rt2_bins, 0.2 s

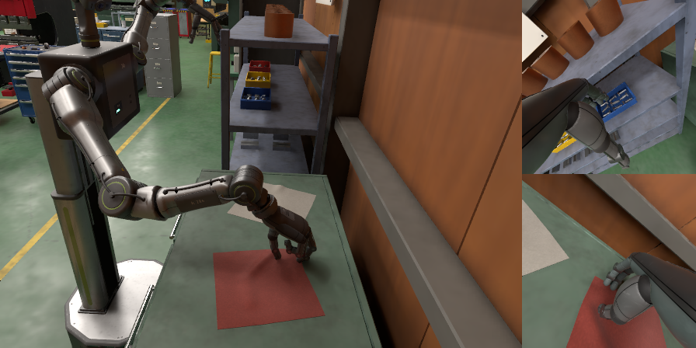R 768 -584 1098, 1 0 -100, 100 1 1, 39, tips 17 28 148, 28 85 149, 7 85 149, -12 48 79, -26 47 71. L 399 408 1498, 0 0 -100, -100 0 0, 114, tips 18 13 147, 25 -124 148, 5 -125 149, -15 -125 145, -33 -123 122. Camera 681 -1287 1707, 0 88 -47, 100 2 5

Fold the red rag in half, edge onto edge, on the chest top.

0 123 136 127 128 128 128 165 128 128 128 128 128 128 128 128 128 128 128 128 128 128 128 128 128 128 128 128 128 0 128 128 128 128 128 128 128 128 128 128 128 128 128 128 128
